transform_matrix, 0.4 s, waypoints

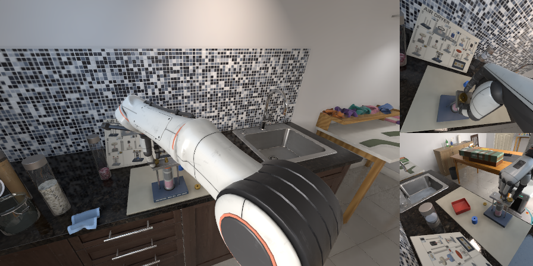R 629 189 196, 0 1 -100, 94 -34 -1, 21, tips 21 37 177, 22 97 179, 9 62 106, -14 57 94, -30 56 85. Camera 30 136 618, 86 -20 -46, -23 -97 0
matrix: 0.338 0.941 -0.004 0.629 0.941 -0.338 0.009 0.189 0.007 -0.007 -1.000 0.196; gripper: 0.021; thumb: 0.021 0.037 0.177; index: 0.022 0.097 0.179; middle: 0.009 0.062 0.106; ring: -0.014 0.057 0.094; little: -0.030 0.056 0.085

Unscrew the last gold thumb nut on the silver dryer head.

matrix: 0.820 0.572 -0.007 0.630 0.572 -0.820 0.002 0.190 -0.004 -0.006 -1.000 0.196; index: 0.022 0.097 0.178; middle: 0.009 0.062 0.105
